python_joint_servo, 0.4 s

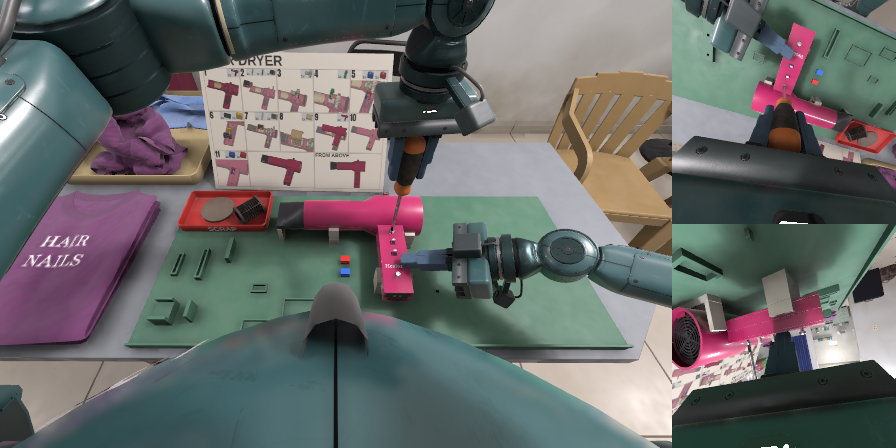R joints 44 74 -78 125 122 -20 -69, 354 -124 93, 24 86 -46, -96 27 0, 0. L joints 101 -4 -90 75 101 -92 85, 427 -104 231, 0 0 -100, -9 100 0, 29. Torso joints 407. Base. Head 0 52. Camera 104 0 509, 62 0 -78, 0 -100 0
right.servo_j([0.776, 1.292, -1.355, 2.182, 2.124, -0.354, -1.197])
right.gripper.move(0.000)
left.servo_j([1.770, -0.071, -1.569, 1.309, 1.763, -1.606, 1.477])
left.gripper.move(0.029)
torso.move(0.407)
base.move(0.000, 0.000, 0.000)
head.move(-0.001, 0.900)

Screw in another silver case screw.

right.servo_j([0.783, 1.290, -1.364, 2.179, 2.109, -0.359, -1.181])
left.servo_j([1.736, -0.081, -1.529, 1.297, 1.721, -1.636, 0.512])
left.gripper.move(0.000)
torso.move(0.406)
